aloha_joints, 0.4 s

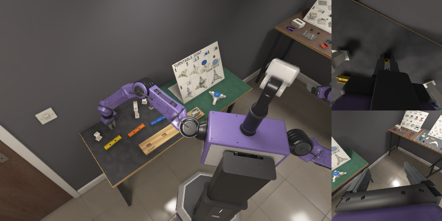R joints 151 115 76 144 45 102 -13, 401 -393 404, 87 -5 -50, 5 -98 19, 94. L joints 128 53 -56 74 46 -52 -19, 209 745 12, 0 0 -100, 86 -50 0, 16. Torso joints 761. Base. Camera -487 266 1233, 58 10 -81, 17 -99 0
[2.233, 0.919, -0.971, 1.283, 0.802, -0.915, -0.325, 0.17, 2.641, 2.006, 1.331, 2.512, 0.789, 1.778, -0.226, 1.00, 0.761, 0.000, 0.000, 0.000]

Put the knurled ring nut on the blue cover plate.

[2.068, 0.761, -1.060, 1.395, 1.203, -0.986, -0.509, 0.00, 2.641, 2.010, 1.332, 2.511, 0.790, 1.777, -0.229, 1.00, 0.762, 0.000, 0.000, 0.000]
